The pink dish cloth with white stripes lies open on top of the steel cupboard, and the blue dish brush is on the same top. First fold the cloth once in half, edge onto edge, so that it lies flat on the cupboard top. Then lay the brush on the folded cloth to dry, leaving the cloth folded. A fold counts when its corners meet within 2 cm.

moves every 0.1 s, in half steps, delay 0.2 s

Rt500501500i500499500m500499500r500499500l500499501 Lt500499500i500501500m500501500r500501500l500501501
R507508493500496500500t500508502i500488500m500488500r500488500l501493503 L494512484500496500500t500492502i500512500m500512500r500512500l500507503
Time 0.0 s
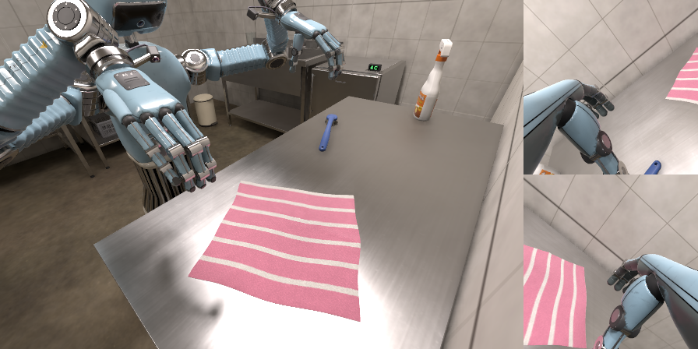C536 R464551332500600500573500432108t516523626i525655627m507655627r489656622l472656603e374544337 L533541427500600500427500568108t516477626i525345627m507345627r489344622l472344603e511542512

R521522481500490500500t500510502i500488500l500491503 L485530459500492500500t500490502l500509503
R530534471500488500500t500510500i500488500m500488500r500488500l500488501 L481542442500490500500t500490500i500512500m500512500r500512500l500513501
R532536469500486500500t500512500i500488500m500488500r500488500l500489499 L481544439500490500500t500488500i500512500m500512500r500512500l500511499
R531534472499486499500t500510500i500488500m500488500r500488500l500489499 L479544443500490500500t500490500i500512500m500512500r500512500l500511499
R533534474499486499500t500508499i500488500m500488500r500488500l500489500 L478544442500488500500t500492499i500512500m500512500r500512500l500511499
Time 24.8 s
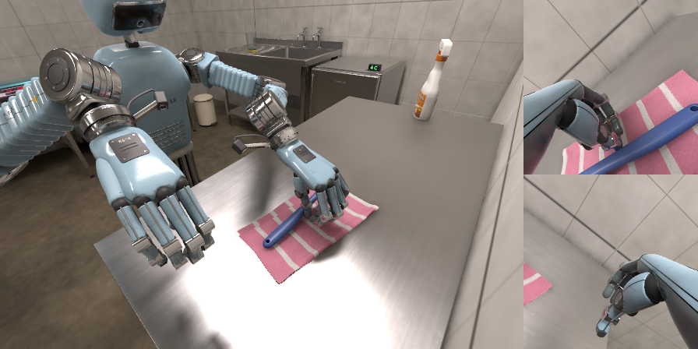C536 R469565306500600500567500426043t516559627i525619627m507619627r489620623l472623606e374551337 L523594340500600500435500576002t516425627i525406627m506406627r489406622l472403606e503560444

Lt501494498i499504499
Lt500496498m500502500
L500498500t500501501i501497501m500497501r500496501l500496501
Lt499511504i502484502m500486502r500484502l500486502
Lt500519504i502478502m500479502r500477501l500483501
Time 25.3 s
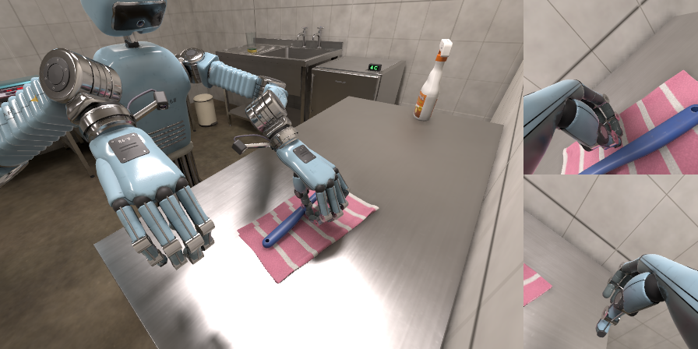C536 R469565306500600500567500426043t516559627i525619627m507619627r489620623l472623606e374551337 L523594340500600500435500576000t517421625i524410626m506408626r489406622l472403606e503560444

Lt500518501i501475500m500476500l499479499
Lt500516500i499483499m500483499r500488499l501485499
Lt500507499m500490499r500492499l501490499
Lt500502499l501496499
Lt500498498
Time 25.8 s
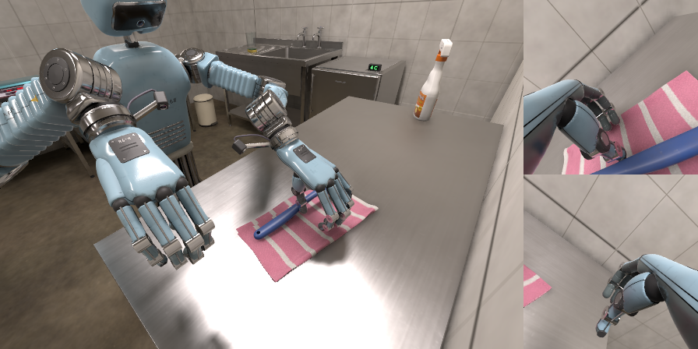C536 R469565306500600500567500426043t516559627i525619627m507619627r489620623l472623606e374551337 L523593340500600500435500576048t516444628i525380627m506380627r489381623l472377607e503560444

hold
hold
hold
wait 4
L500496500
L500478500
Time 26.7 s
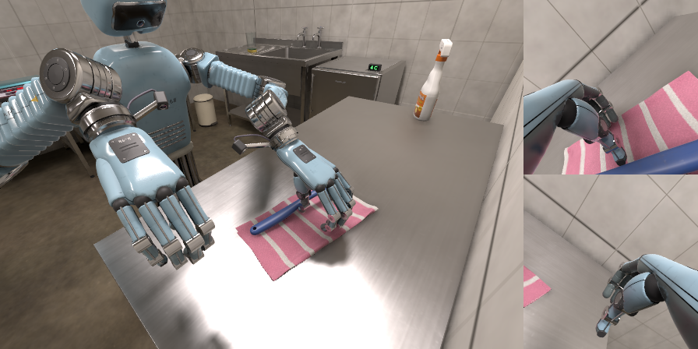C536 R469565306500600500567500426043t516559627i525619627m507619627r489620623l472623606e374551337 L523593340500600500435500576050t516444628i525378627m506378627r489377622l473374606e503560444

L499454501
L496436504
L491428508
L483426517e510460505
L474422525e511458509
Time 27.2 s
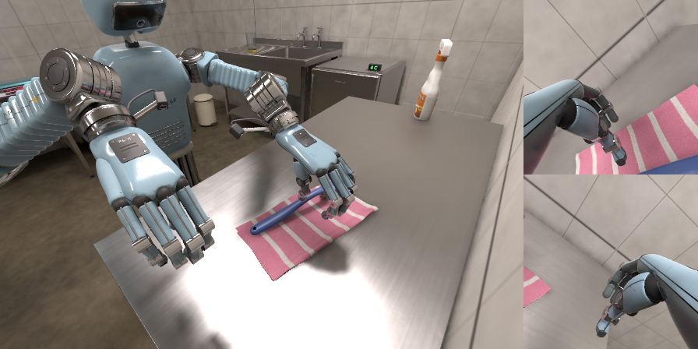C536 R469565306500600500567500426043t516559627i525619627m507619627r489620623l472623606e374551337 L522581341500600500435500576050t516444628i525378627m506378627r489377622l473374606e504554443

L470420529e508460509
L467422529e507460507
L478446520
L491478508
hold
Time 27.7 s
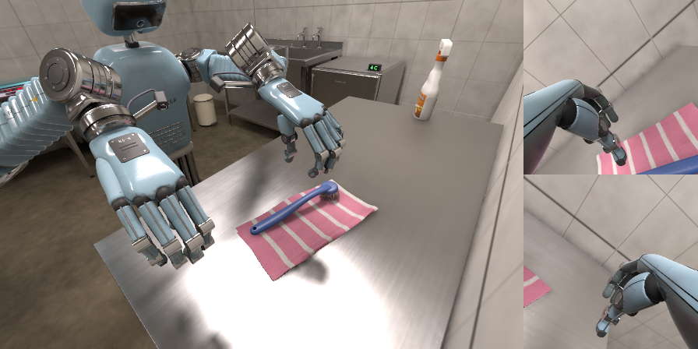C536 R469565306500600500567500426043t516559627i525619627m507619627r489620623l472623606e374551337 L515561347501600500434501576050t516444628i525378627m506378627r489377622l473374606e506544446

hold
hold
hold
hold
hold
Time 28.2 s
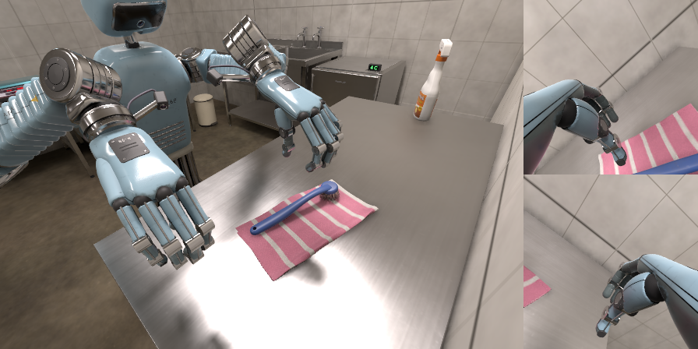C536 R469565306500600500567500426043t516559627i525619627m507619627r489620623l472623606e374551337 L515561347500600500435500576050t516444628i525378627m506378627r489377622l473374606e506543446

hold
hold
hold
hold
hold
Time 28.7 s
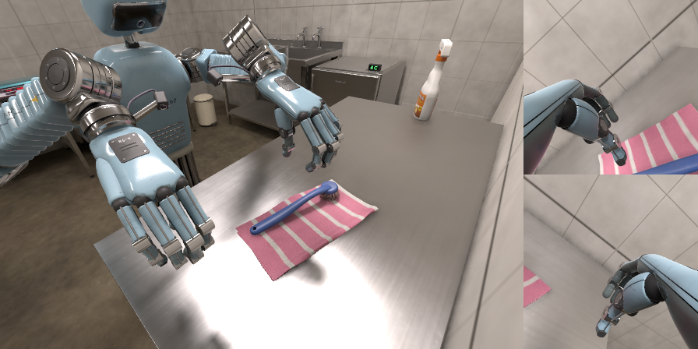C536 R469565306500600500567500426043t516559627i525619627m507619627r489620623l472623606e374551337 L515561347500600500435500576050t516444628i525378627m506378627r489377622l473374606e506543446

done
